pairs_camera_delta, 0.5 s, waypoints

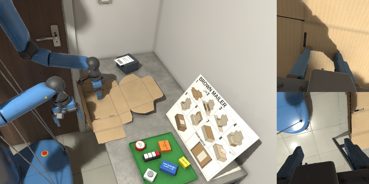R -327 133 1056, 4 71 70, 94 -27 21, 94. L -238 12 1326, 2 72 69, 34 65 -68, 56. Base. Camera 1726, 9 -74 -66

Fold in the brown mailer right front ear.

R: position x=+12 y=+38 z=+36 rotation rx=+0.1 ry=-0.6 rz=-0.5 | L: position x=-3 y=+6 z=+6 rotation rx=-0.1 ry=+0.0 rz=+0.4 grip=+1 | base forward=+0 left=+0 turn_left=+0.0
